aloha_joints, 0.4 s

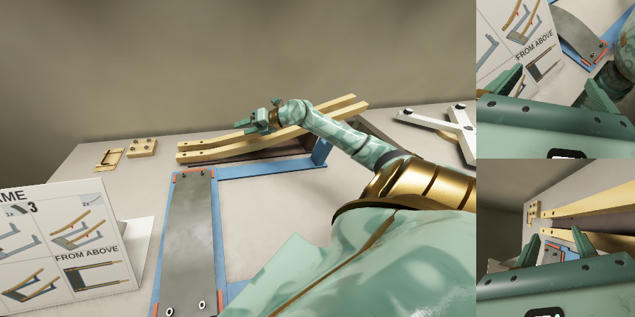R joints 3 63 10 109 -105 51 17, 534 -395 156, 75 44 -49, -7 -68 -73, 56. L joints 3 58 14 127 -100 95 -87, 368 251 172, 11 -79 -61, -99 -6 -11, 110. Torso joints 279. Base. Head -40 46. Camera 152 -52 516, 53 -45 -72, -64 -77 0
[0.044, 1.019, 0.251, 2.220, -1.743, 1.654, -1.519, 1.00, 0.054, 1.093, 0.181, 1.898, -1.840, 0.893, 0.289, 0.51, 0.279, 0.000, 0.000, 0.000, -0.699, 0.798]

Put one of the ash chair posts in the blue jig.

[0.041, 1.019, 0.254, 2.216, -1.741, 1.656, -1.524, 1.00, 0.057, 1.094, 0.177, 1.901, -1.846, 0.892, 0.297, 0.51, 0.279, -0.006, -0.048, -0.009, -0.696, 0.798]
